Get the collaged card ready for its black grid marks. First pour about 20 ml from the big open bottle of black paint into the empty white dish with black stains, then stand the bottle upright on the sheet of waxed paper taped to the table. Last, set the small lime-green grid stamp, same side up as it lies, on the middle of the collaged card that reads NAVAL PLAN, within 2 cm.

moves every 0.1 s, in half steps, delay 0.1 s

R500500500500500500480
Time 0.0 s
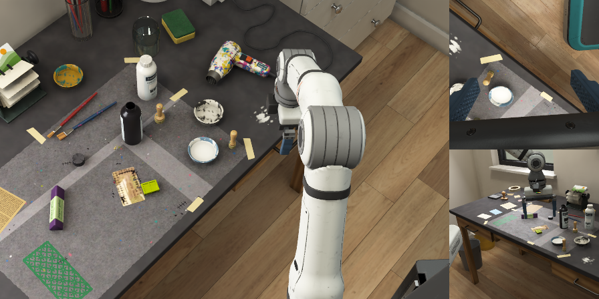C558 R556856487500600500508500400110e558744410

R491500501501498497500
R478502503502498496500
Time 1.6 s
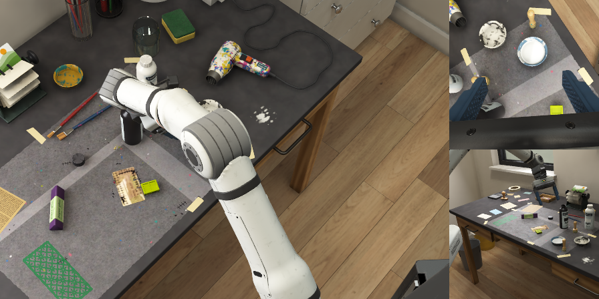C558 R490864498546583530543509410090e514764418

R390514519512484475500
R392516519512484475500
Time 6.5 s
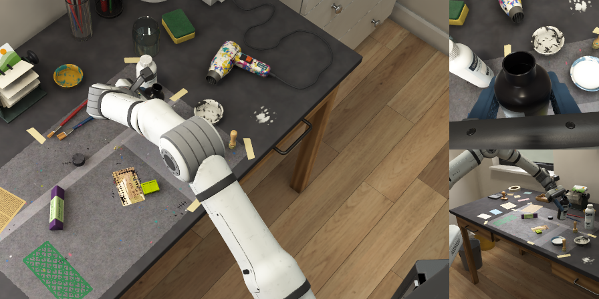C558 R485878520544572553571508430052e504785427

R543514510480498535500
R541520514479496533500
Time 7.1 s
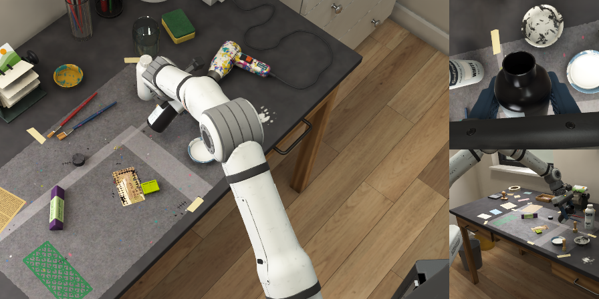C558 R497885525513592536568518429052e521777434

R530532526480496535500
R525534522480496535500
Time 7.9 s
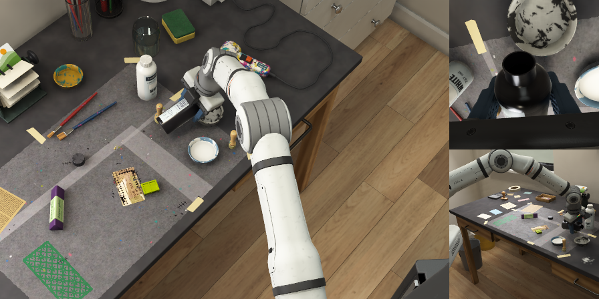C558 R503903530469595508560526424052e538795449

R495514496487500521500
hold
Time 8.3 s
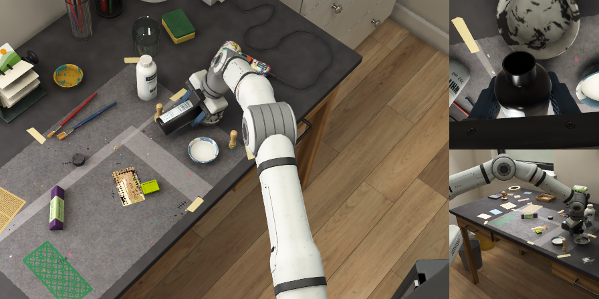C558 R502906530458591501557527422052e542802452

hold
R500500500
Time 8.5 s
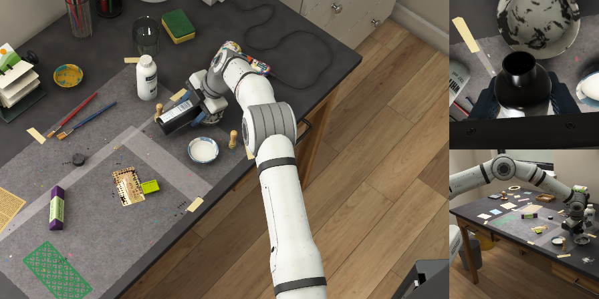C558 R502906530458591501557527422052e541802452

hold
hold
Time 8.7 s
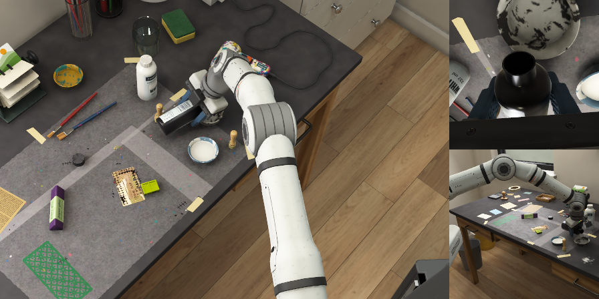C558 R502906530458591501557527422052e541802452

R500500500
hold
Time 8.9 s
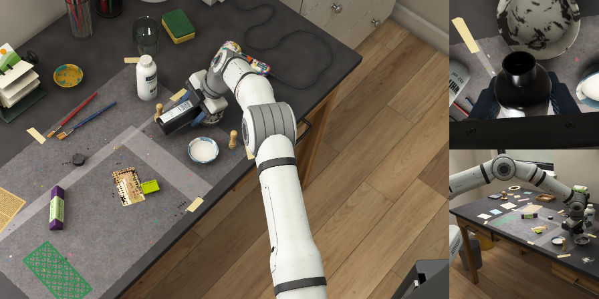C558 R502906530458591501557527422052e541802452

hold
hold
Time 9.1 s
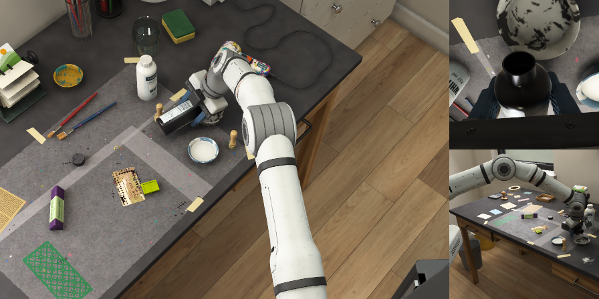C558 R502906530458591501557527422052e541802452

hold
hold
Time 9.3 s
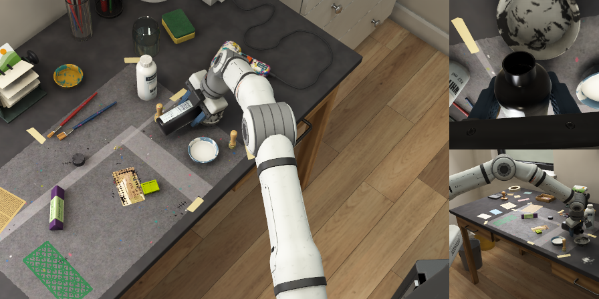C558 R502906530458591501557527422052e541802452

R501498497494500506500
R501496494492500513500
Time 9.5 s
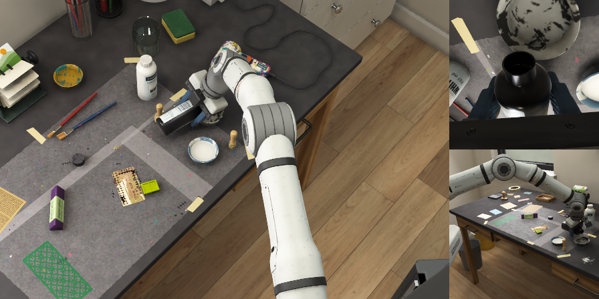C558 R502906530458591501557527422052e541802452

R502496496491500516500
R502494496492500513500
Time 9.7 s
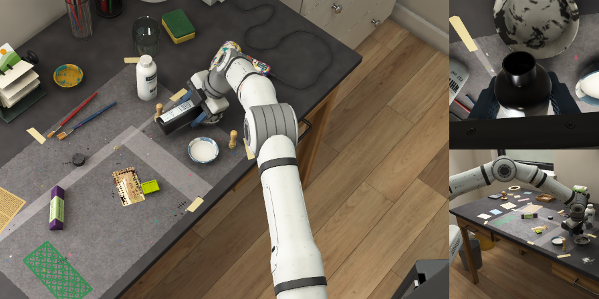C558 R502906529453588498555528421052e543804452

R501496497494500509500
hold
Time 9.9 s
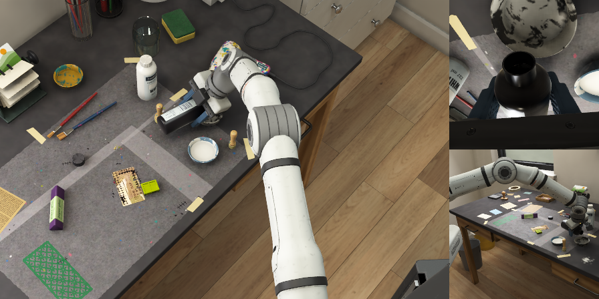C558 R502905529450586496554527421052e544805453

hold
hold
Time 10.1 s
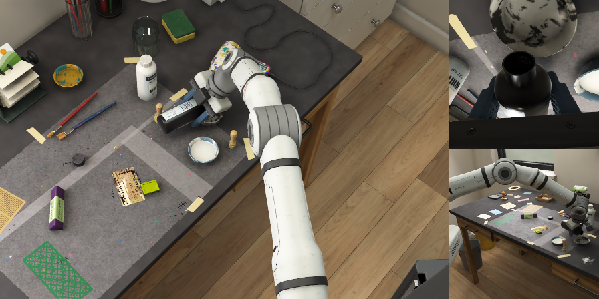C558 R502905529449586495554528420052e544806453

hold
hold
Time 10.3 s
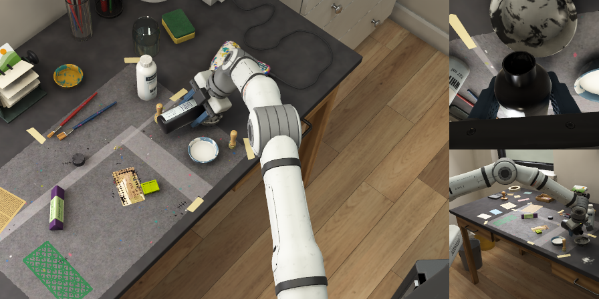C558 R502905529449586495554528420052e544806453

hold
hold
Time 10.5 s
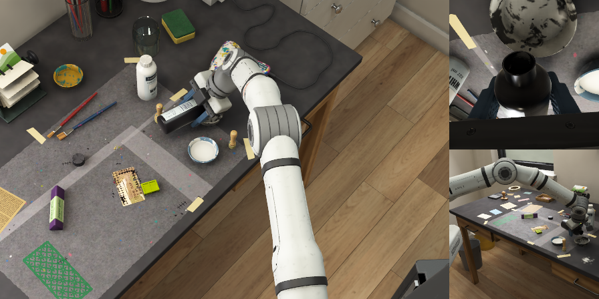C558 R502905529449586495554528420052e544806453

hold
hold
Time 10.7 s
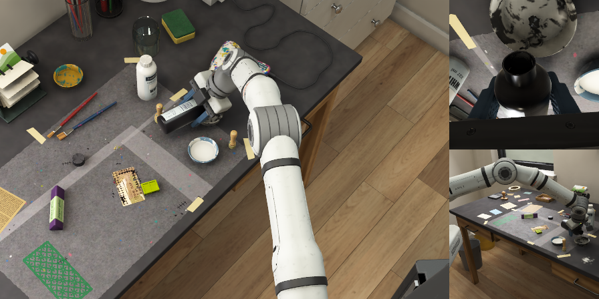C558 R502905529449586495554528420052e544806453

hold
hold
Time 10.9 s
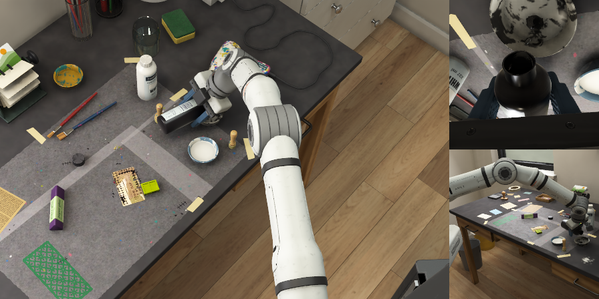C558 R502905529449586495554528420052e544806453

hold
hold
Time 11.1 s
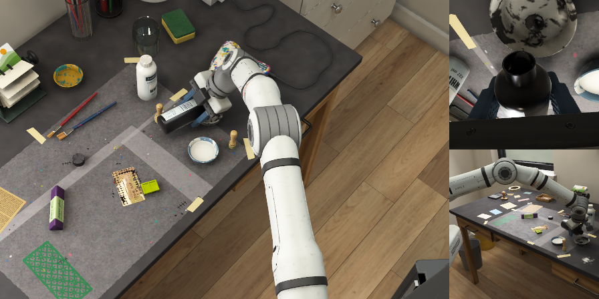C558 R502905529449586495554528420052e544806453

hold
hold
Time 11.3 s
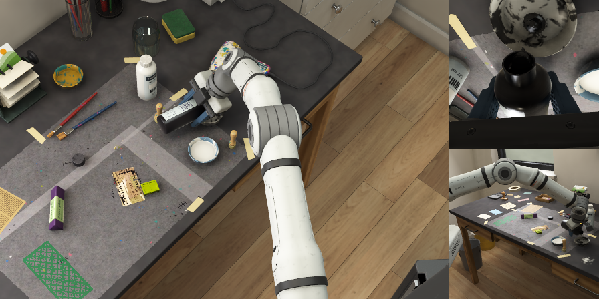C558 R502905529449586495554528420052e544806453

hold
hold
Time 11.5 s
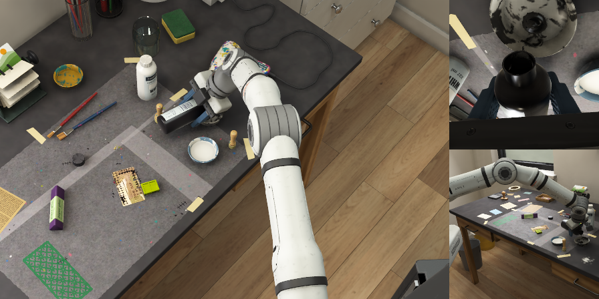C558 R502905529449586495554528420052e544806453

hold
R500496500498500504500
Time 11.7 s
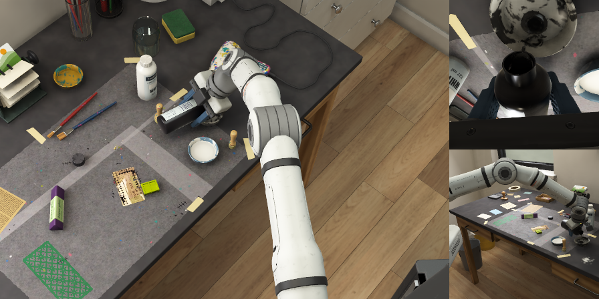C558 R502905529449586495554528420052e544806453

R500494500496500505500
hold
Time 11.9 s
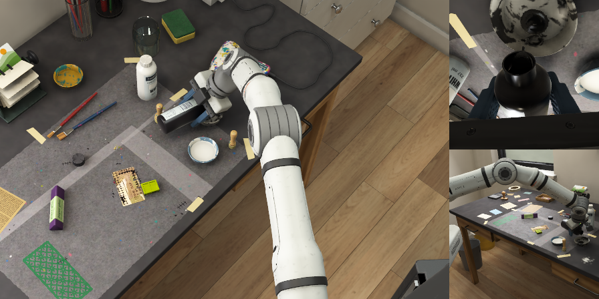C558 R502905529448585494553528420052e545806453

hold
hold
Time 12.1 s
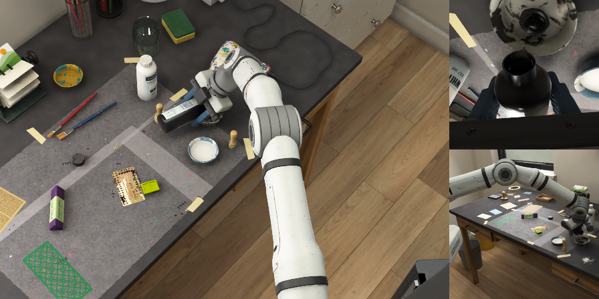C558 R502905529447585494553527420052e545807454

hold
hold
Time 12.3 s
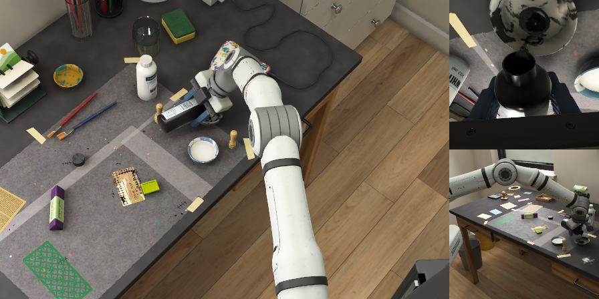C558 R502905529447585494553527420052e545807454

hold
R500498500499500503500
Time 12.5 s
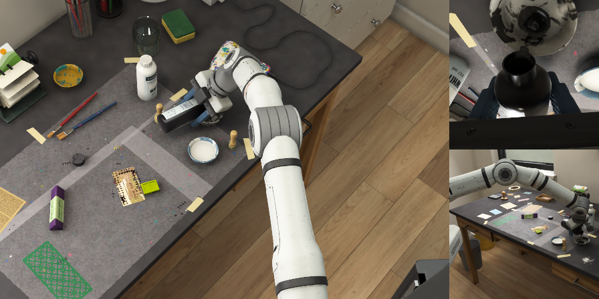C558 R502905529447585494553527420052e545807454

R500498500498500504500
R502496499496500505500
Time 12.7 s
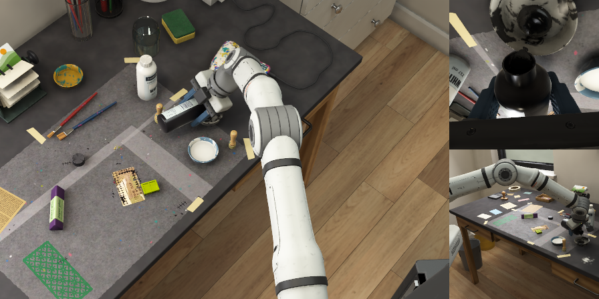C558 R502905529446584494553528420052e545807454

hold
hold
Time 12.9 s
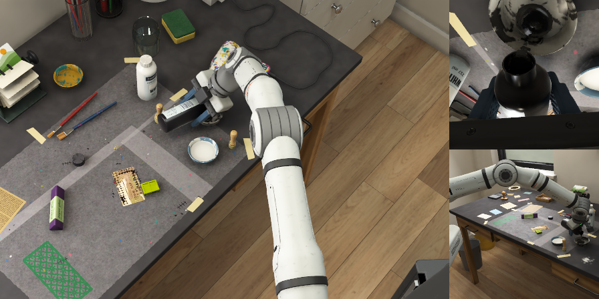C558 R502904529445583492552527419052e546808454

hold
hold
